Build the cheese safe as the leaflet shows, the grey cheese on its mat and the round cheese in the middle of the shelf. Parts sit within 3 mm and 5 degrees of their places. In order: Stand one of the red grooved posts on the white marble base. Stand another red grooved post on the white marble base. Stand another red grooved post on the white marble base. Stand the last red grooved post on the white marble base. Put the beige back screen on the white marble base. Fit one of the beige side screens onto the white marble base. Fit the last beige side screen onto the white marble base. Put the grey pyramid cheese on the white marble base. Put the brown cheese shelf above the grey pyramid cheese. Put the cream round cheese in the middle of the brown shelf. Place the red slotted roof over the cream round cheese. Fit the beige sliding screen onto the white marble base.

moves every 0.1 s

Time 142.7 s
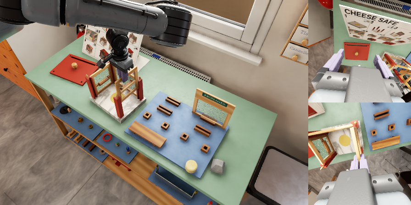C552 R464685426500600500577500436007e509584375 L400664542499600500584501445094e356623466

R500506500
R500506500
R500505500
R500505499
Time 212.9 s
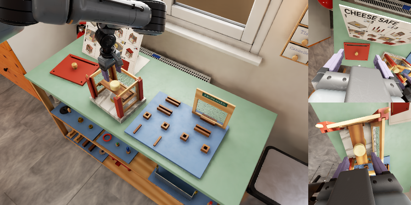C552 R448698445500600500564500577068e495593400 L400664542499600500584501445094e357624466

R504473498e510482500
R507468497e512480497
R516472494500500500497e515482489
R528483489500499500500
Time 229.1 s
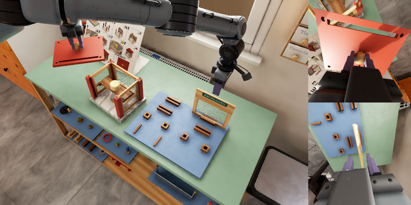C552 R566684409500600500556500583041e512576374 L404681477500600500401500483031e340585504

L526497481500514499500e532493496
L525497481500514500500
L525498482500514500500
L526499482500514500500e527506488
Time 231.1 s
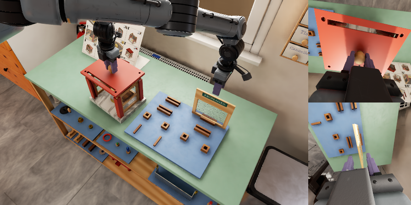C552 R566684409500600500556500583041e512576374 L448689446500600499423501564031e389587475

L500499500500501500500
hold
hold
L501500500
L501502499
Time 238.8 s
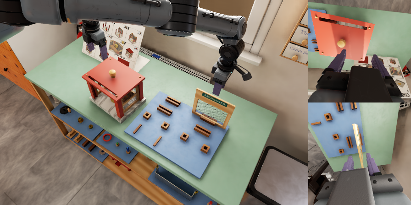C552 R566684409500600500556500583041e512576374 L432674458500600500423500564080e375576493

L469497523499500500503
L468498523
L468498524
L470499524
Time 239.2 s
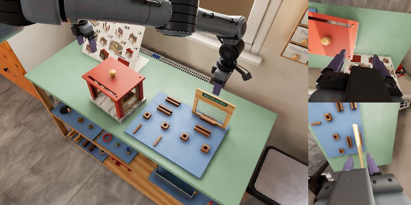C552 R566684409500600500556500583041e512576374 L418672468500600499423501564083e360574502

L471500524500500500504
L471499523e469490512
L471498522e470490510
L471497521
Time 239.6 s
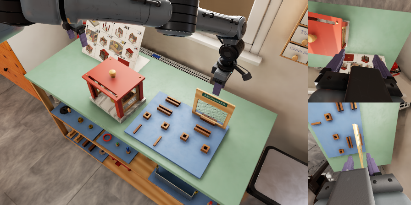C552 R566684409500600500556500583041e512576374 L405672478500600499423501564087e346570507

L470497521500500501503
L470497523
L470498523500500500500
L469498523
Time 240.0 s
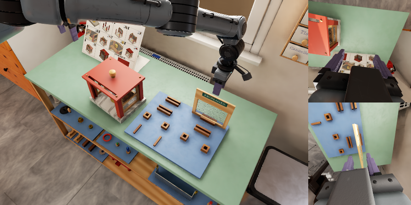C552 R566684409500600500556500583041e512576374 L392671488500600499423500564090e331568510

L471498522500500500503
L476497518
L481497515
L486498512
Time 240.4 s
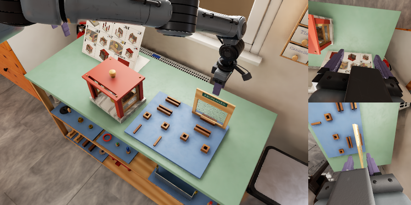C552 R566684409500600500556500583041e512576374 L381669496500600499423501564093e318565509

L490499510
L495500505
L498500502
hold
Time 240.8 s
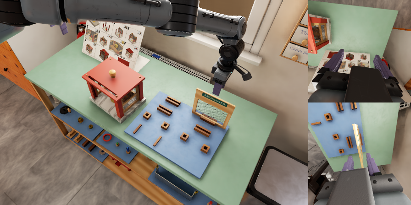C552 R566684409500600500556500583041e512576374 L378669499500600499423501564093e315565509

hold
R500504500500500500497
R500508500500500500495
R499512500
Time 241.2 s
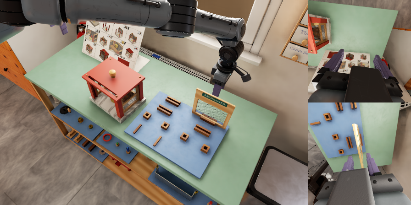C552 R566685409500600500556500583041e512577375 L378669499500600499423500564093e315565509

R500515500501500499500
R500519500
R499523500501500499493
R500522501
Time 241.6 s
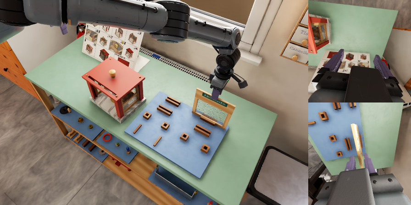C552 R566694409501600501556498583029e509583379 L378669499500600499423500564093e315565509

R501518500501500500500
R501513501
R500510500501500499500
hold
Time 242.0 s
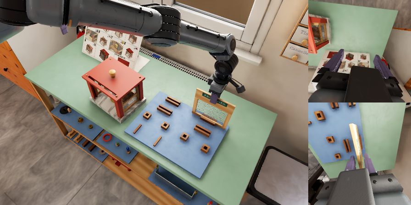C552 R566700409502600502556497583029e504590384 L378669499500600499423500564093e315565509

R501501499
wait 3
R500500500500500500471
hold
hold
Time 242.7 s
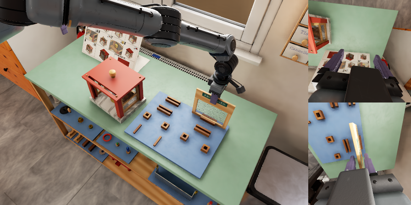C552 R566700409502600503556497583029e504590383 L378669499500600499423500564093e315565509

hold
hold
hold
hold
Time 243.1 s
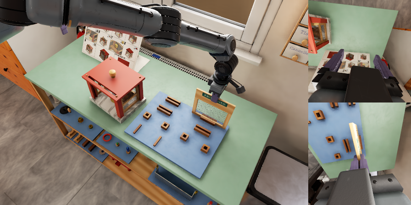C552 R566700409502600502556497583007e504590383 L378669499500600499423500564093e315565509

hold
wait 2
R500497500
R500493500
R501488500
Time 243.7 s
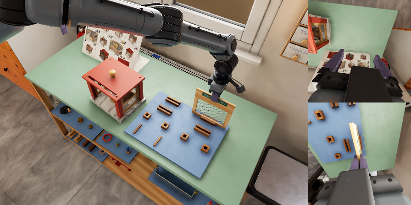C552 R566700409502600502556497583007e506588382 L378669499500600499423500564093e315565509

R500485500
R500485500
R500488499
R499490500
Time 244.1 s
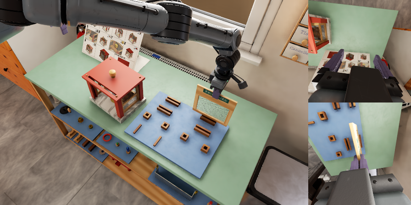C552 R566694409502600502556497583007e510583376 L378669499500600499423500564093e315565509

R498489501
R496486500
R495481499
R492477498
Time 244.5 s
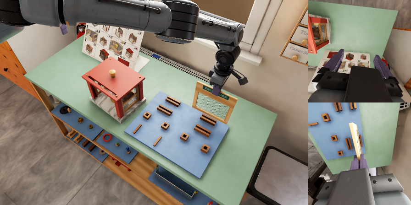C552 R565688409502600502556497583007e512577369 L378669499500600499423500564093e315565509

R487475497500501501500
R481477496
R477479496
R474482496500501501500
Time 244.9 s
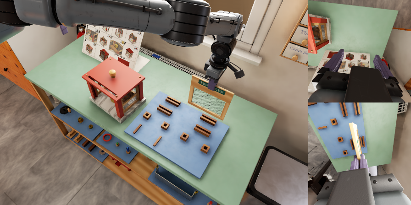C552 R558678407502600502556497583007e515569357 L378669499500600499423500564093e315565509

R473484496
R472487496499501501500
R471488496
R471488496500501500500
